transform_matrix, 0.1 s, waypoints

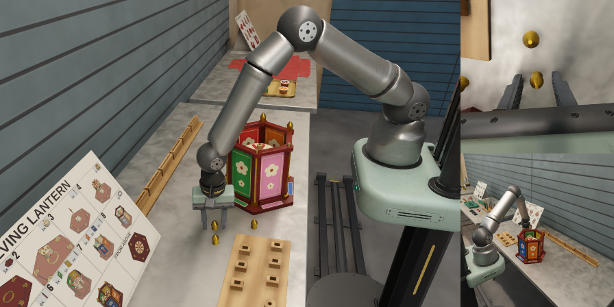R 521 237 836, 0 -1 -100, 97 26 0, 42. Base. Camera 323 952 1514, 18 -84 -52, -98 -20 0
matrix: -0.257 0.967 0.000 0.521 0.967 0.257 -0.005 0.237 -0.005 -0.001 -1.000 0.836; gripper: 0.042
base: 0.000 0.000 0.000

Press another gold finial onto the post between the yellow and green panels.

matrix: -0.260 0.966 -0.002 0.520 0.966 0.260 0.009 0.237 0.009 0.000 -1.000 0.836; gripper: 0.002
base: 0.000 -0.001 0.000
